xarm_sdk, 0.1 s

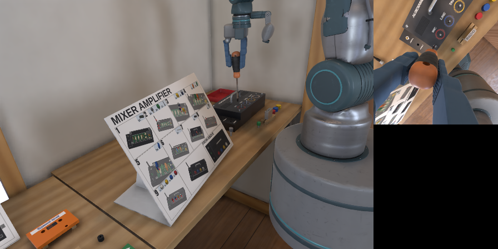R 401 -186 1061, 0 0 -100, -94 -33 0, 31. Base. Camera -46 691 1282, 58 -69 -43, -78 -62 -7
arm.set_servo_cartesian([401.4, -185.9, 1060.7, -179.9, -0.1, -70.6])
arm.set_gripper_position(289)
base.move(0.0, 0.0, 0.0)

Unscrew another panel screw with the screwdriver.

arm.set_servo_cartesian([414.4, -186.9, 1064.4, -180.0, 0.0, -96.6])
arm.set_gripper_position(212)
